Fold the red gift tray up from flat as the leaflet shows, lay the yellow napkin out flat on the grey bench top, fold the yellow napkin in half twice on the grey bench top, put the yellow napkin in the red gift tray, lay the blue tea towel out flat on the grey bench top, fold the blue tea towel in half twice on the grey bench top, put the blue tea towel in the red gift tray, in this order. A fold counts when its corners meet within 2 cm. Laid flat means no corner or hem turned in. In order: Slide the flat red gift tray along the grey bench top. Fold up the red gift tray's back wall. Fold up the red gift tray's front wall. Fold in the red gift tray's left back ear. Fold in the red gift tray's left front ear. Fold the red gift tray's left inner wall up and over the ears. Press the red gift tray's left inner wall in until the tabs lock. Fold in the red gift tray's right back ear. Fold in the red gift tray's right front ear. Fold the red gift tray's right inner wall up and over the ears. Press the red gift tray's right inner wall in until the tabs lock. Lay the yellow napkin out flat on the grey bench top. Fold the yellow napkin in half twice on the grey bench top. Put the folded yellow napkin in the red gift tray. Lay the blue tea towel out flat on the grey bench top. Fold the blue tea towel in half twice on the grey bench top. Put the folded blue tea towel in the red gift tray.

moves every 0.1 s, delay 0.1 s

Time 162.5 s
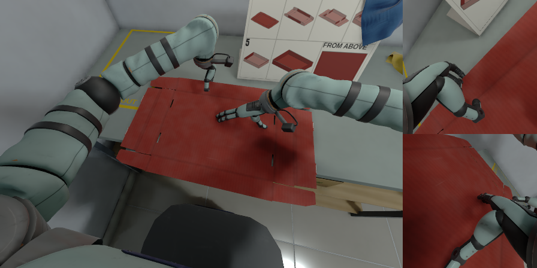C563 R532614313501600502403501523081t514468589i522617585m503627588e611556266 L506606348491592463477461411030t513488591i512427593m503464552e438567308 E512548

R501509499
hold
R501508499
R501509499
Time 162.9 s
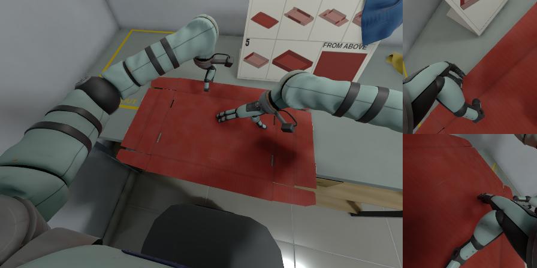C563 R532615313502600502403501523081t514468589i522617585m503627588e611556266 L506606348490592463477461411030t513488591i512427593m503464552e438567308 E512548

hold
hold
R501508499
hold
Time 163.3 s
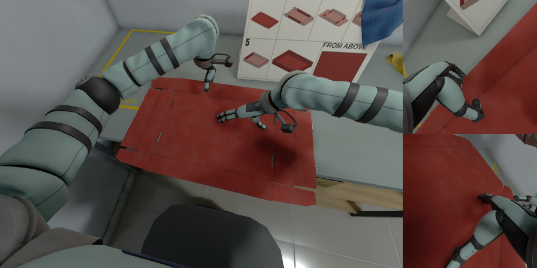C563 R532615313502600502403501523081t514468589i522617585m503627588e611556266 L506606348490592463477461411030t513488591i512427593m503464552e438567308 E512548

hold
hold
R501508498 L499495497
R501509498 L499494494503500499500
